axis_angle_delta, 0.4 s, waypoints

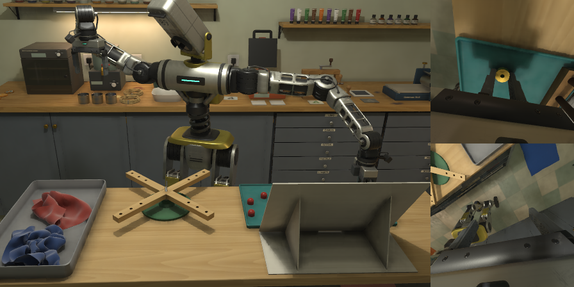R 251 -353 408, 0 0 -100, 0 -100 0, 110. L 216 690 24, 0 0 -100, 97 25 0, 27. Base. Camera 1553 485 761, -88 -23 -40, -26 97 1

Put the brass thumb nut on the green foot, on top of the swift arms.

left position: 0.1 -0.4 2.7; rotation: 0.50 -0.61 0.61 0.1; gripper: 0.0
base: 0.0 0.0 0.0
